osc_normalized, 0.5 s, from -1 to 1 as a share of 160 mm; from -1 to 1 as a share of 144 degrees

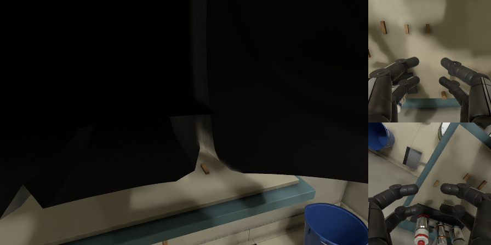R 452 -142 162, -1 0 -100, -58 82 0, 31, tips 18 -23 131, 18 24 131, -18 23 131, -18 -23 131. L 450 181 162, 0 0 -100, 0 100 0, 34, tips 18 25 147, 18 -25 147, -18 -25 147, -18 25 147. Base. Camera -35 187 336, 89 -21 -41, -24 -97 -3

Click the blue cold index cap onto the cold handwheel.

done
